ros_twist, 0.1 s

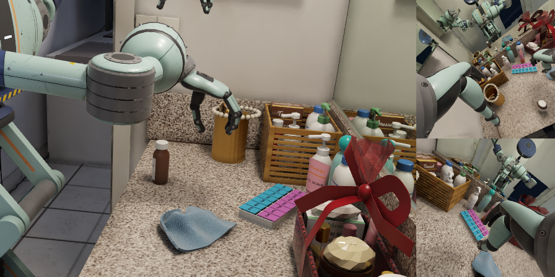R 537 93 193, 14 5 -99, 99 0 14, 44, tips 15 17 124, 21 75 125, 4 78 125, -12 77 122. L 426 329 427, 0 0 -100, -100 0 0, 96, tips 15 12 123, 21 -106 124, 4 -106 125, -13 -107 122. Camera 553 -935 514, -3 95 -32, 100 6 8

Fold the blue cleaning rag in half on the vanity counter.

right_twist: {linear: {x: 0.014, y: -0.225, z: -0.080}, angular: {x: 0.06, y: 0.41, z: -0.92}}
right_gripper: {position: 0.044}
right_thumb: {thumb_x: 0.000, thumb_y: 0.000, thumb_z: 0.000}
right_index: {index_x: 0.000, index_y: 0.000, index_z: 0.000}
right_middle: {middle_x: 0.000, middle_y: 0.000, middle_z: 0.000}
right_ring: {ring_x: 0.000, ring_y: 0.000, ring_z: 0.000}
left_twist: {linear: {x: 0.000, y: 0.000, z: 0.000}, angular: {x: 0.00, y: 0.00, z: 0.00}}
left_gripper: {position: 0.096}
left_thumb: {thumb_x: 0.000, thumb_y: 0.000, thumb_z: 0.000}
left_index: {index_x: 0.000, index_y: 0.000, index_z: 0.000}
left_middle: {middle_x: 0.000, middle_y: 0.000, middle_z: 0.000}
left_ring: {ring_x: 0.000, ring_y: 0.000, ring_z: 0.000}
